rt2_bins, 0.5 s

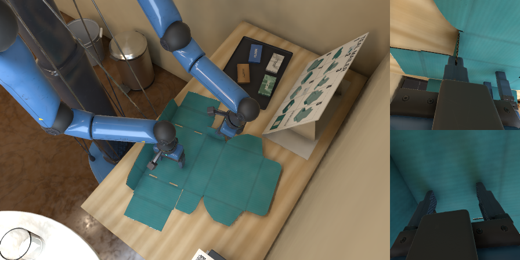R 345 -100 815, 0 0 -100, 100 5 0, 75. L 469 60 866, -38 -2 -92, 5 -100 0, 2. Base. Camera 667 -453 1912, -24 41 -88, 90 44 -4

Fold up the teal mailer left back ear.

0 128 128 128 128 128 128 51 116 128 135 130 86 128 247 128 128 128
